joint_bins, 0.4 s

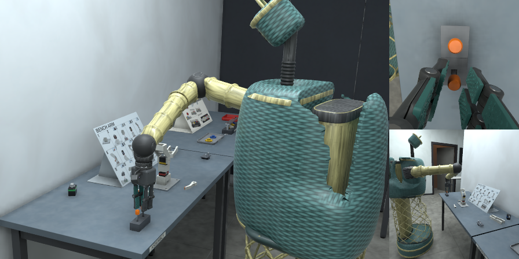R joints 99 9 70 115 90 69 15, 509 176 80, 1 1 -100, 100 -1 1, 26. Torso joints 661. Base. Camera -512 1289 764, 56 -79 -25, -81 -59 3

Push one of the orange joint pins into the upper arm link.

128 128 128 128 129 128 128 0 128 128 128 128
